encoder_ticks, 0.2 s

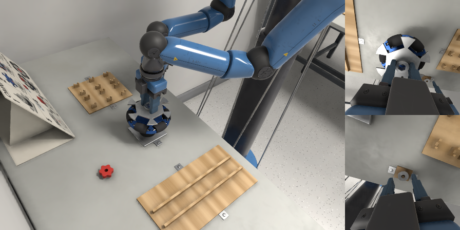R joints 0 -17 111 0 -94 -30, 329 -216 49, 0 0 -100, 50 -86 0, 46. L joints -35 21 83 0 -105 35, 472 -57 134, -1 1 -100, 1 -100 -1, 35. Torso joints 829. Base. Camera 908 463 796, -51 -48 -71, -76 64 11
2050,1855,3314,2048,974,1703,46,1650,2283,2997,2046,858,2450,35,829,0,0,2048

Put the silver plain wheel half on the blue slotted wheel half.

2049,1855,3315,2048,974,1703,46,1650,2279,2977,2046,883,2451,26,829,0,0,2048
